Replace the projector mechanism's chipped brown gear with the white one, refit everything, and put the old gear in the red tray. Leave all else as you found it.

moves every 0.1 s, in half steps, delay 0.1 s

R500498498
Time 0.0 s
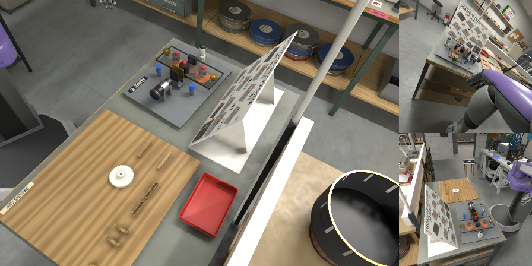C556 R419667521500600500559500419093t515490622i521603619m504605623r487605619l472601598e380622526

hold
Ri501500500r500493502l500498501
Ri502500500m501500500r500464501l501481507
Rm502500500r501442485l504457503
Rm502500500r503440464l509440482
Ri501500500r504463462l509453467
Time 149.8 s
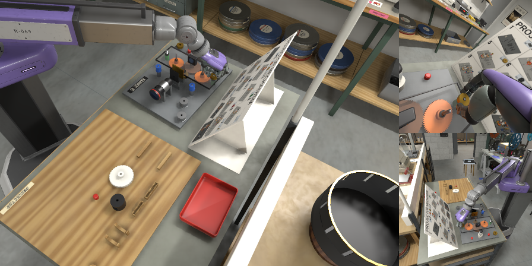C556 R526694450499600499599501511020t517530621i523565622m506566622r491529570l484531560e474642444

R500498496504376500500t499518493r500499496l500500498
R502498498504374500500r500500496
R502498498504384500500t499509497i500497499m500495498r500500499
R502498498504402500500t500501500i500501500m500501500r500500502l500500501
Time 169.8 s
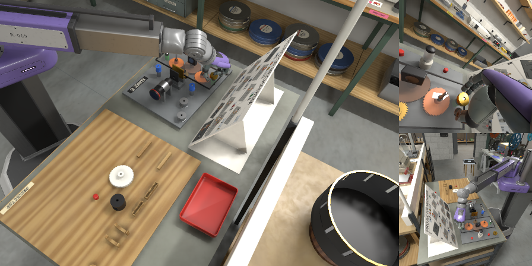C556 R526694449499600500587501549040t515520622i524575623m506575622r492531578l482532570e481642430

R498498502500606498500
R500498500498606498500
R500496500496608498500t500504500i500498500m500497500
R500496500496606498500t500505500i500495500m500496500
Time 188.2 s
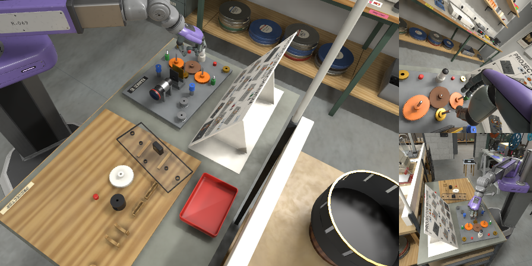C556 R504678460499600499596501527030t515525622i523570623m506570623r491532578l482532570e453628447

R506578530502510498500
R503562512
R498538504502502500500
R496518500500502500500
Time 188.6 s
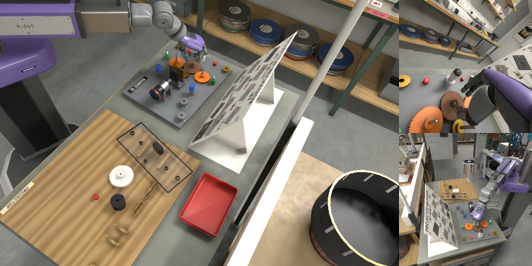C556 R506692468500600500598500520030t515525622i523570623m506570623r491532578l482532570e454641454

hold
R498500498
hold
hold
hold
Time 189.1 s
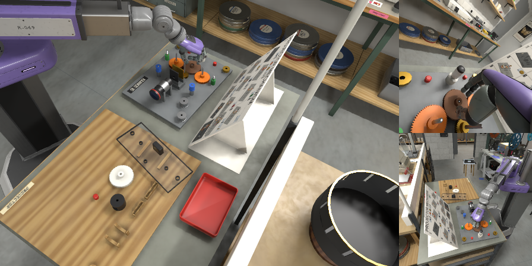C556 R506695468500600500598500519030t515525622i523570623m506570623r491532578l482532570e454643455

hold
R498508498
R498516500t500502500i500501500m500499500
R498522500t500506500i500497500m500495500
R498518502t500509500i500494500m500492500
R498512500t500505500i500491500m500490500
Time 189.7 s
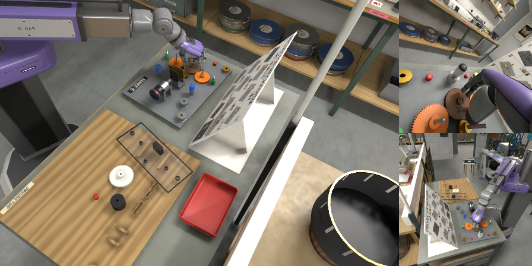C556 R506698468500600500598500519027t515527622i523570623m506568623r491532578l482532570e454645455

Rt500504500i500491499m500495500
Rt500499500i500497500m500496500
Ri500498500m500501500
hold
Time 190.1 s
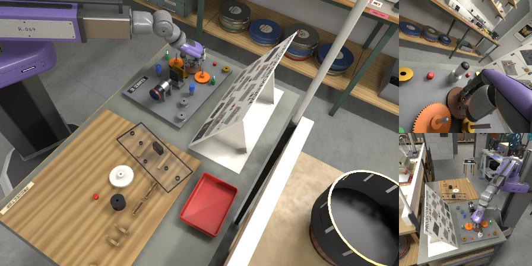C556 R505700469500600500598500519013t515532622i524561622m506561623r491532578l482532570e454647455

Ri500498500
R498492500t500504499i500501500m500497499
R500484500t501510497i499497499m500494498r500499497l501500498
R500472500t501511497r500499496l502499496
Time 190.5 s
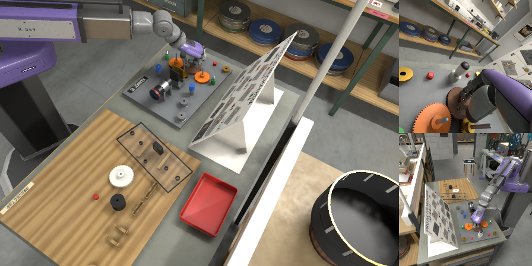C556 R505699469500600500598500519014t515532622i524560622m506561623r491532578l482532570e454646455

R498464500r500499496
R498462500t501511496i500497499m500495498r500499496l502499496
R498468500i500496499m499494497r500499496l501499496
R498482498r500499496l501499496
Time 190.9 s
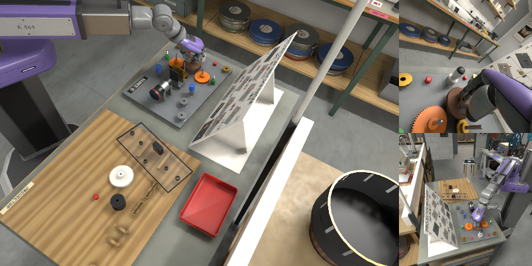C556 R506694469500600500598500519011t516534622i523560622m506560623r492530575l483531566e454642455

Rt500511496i499494499m499493497r500499496l501499496
Rt500512496m500492497r500499496l501500497
R500496500i499493498r500499496
Rt500513495r500499496l500501498
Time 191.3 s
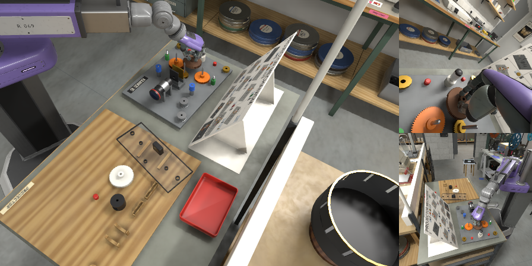C556 R505692469500600500598500519009t516535621i524560622m506559622r492529570l484530560e454640455

Rr500499496
R498496498t500514495m500492497r500500496l500501498
R500476498
R500452494
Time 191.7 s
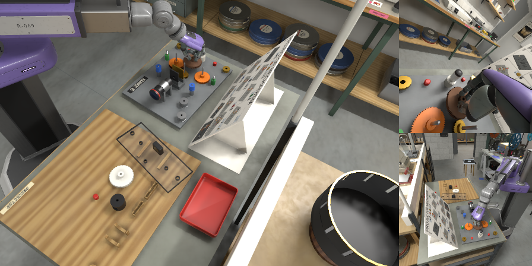C556 R506691469500600500598500519009t516535621i524559622m506559623r492528566l483531558e454640455

R496422480r500500497
R493404462
R493404438
R494420420
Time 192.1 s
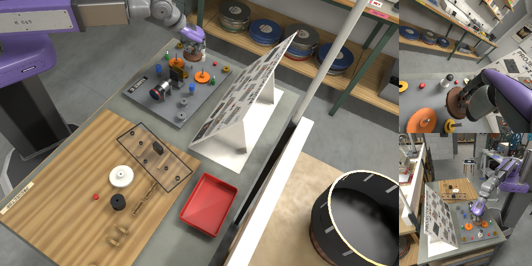C556 R505678465500600500598500519009t516536621i524560622m506559623r492528564l483531556e453629452

R494442402
R495460390
R495472380
R490480376
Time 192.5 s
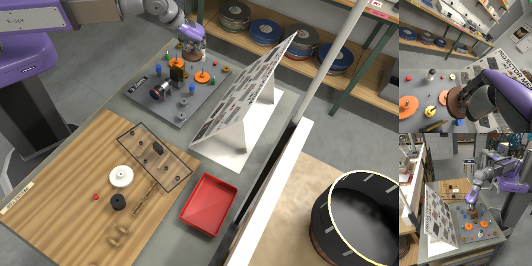C556 R504666448500600500598500519009t516536621i524560622m506559623r492528564l483531556e452619438

R490486374
R492492374
R496500376t499513495i498493498
R496502378
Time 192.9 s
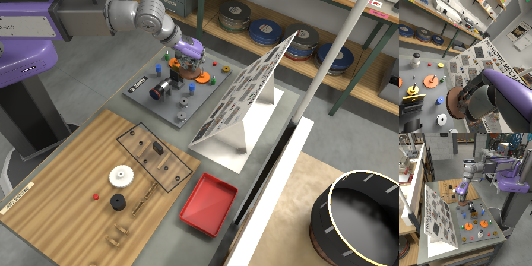C556 R503663424500600500598500519009t516536621i524559622m506559623r492528564l483531556e451617418

R496502378
R499500380
R501498384
R503496385
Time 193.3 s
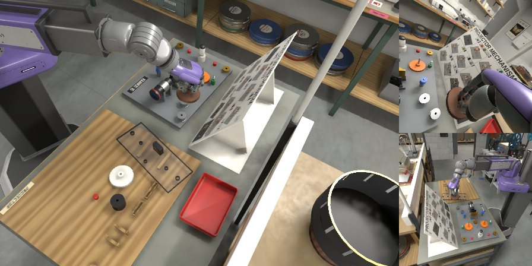C556 R502664400500600500598500519009t516536621i524560622m506559623r492528564l483531556e452617398

R509498383
R515500378
R519502378
R519500382
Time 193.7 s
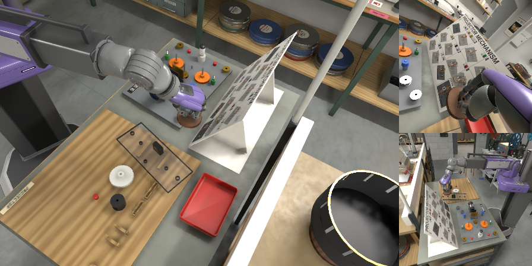C556 R504664377500600500598500519009t516536621i524560622m506559623r492528564l483531556e455617378

R523500386
R532500393
R538506395t498513495m500491495
R540514399
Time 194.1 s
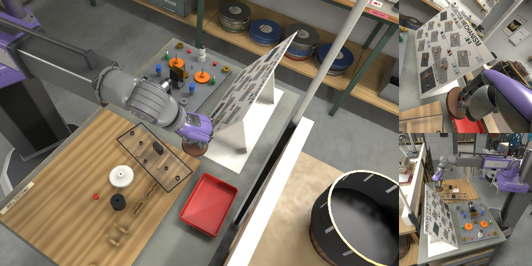C556 R509665354500600500598500519009t516536621i524560622m506559623r492528564l483531556e461617358

R535530405
R532546417
R521562436
R515568455
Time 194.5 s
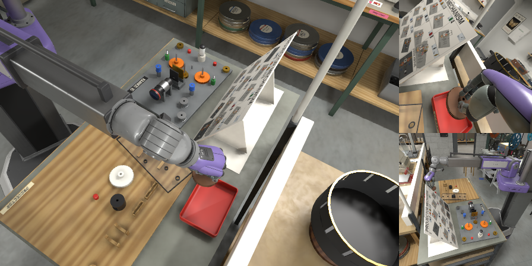C556 R517671335499600500598501519009t515535621i524559622m507559622r492528564l483531556e469622340

R508574471
R505570482
R501556492
R500538496
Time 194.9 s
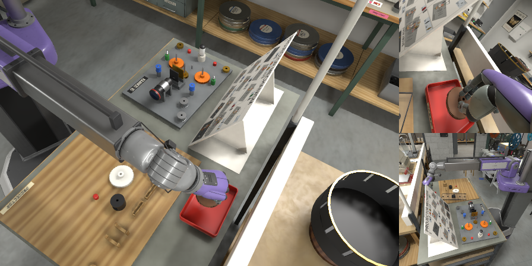C556 R519685328500600500598500519009t515535621i524559622m507559622r492528564l483531556e472635334

R500518500
R498506500
hold
hold
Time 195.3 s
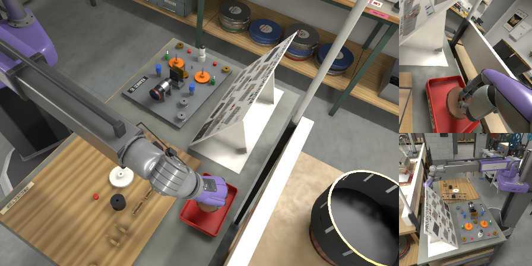C556 R520691328500600500598500519009t515535621i524559622m507559622r492528564l483531556e472640333

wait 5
R496496502
Rt500513495m499491496
hold
hold
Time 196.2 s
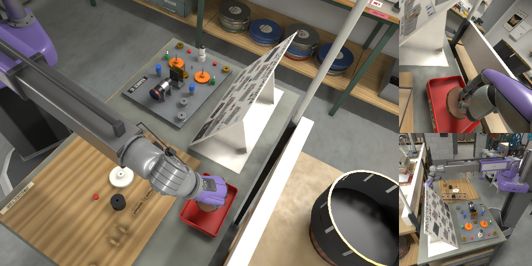C556 R519691328500600500598500519009t515535621i524559622m507559622r492528564l483531556e472640334

R498510500
R498522498
R498534498
R498536498
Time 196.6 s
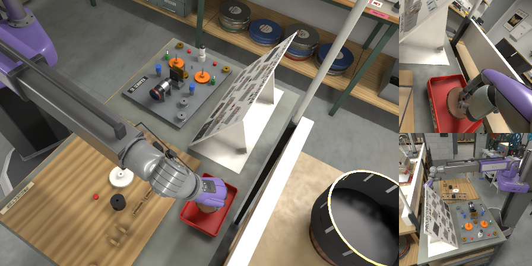C556 R520694328500600500598500519009t515535621i524559622m506559622r492528564l483531556e472642333

R498534500
R498528500t500510497i499495499m500493498
R498518502t500503499i500498500m500498499r500500499
R498510502t500499500i500501500m500500499r500500501
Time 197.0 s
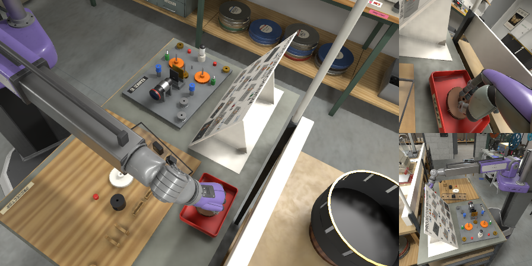C556 R520701328500600500598500519009t515535622i524559622m507559623r492528564l483531556e472648333

Ri500501500m500501500r499500500
Ri500501500m500501500r500500499
Rt500500499i500501500m500501500r500500499
Rt500497500i500503500m500503500
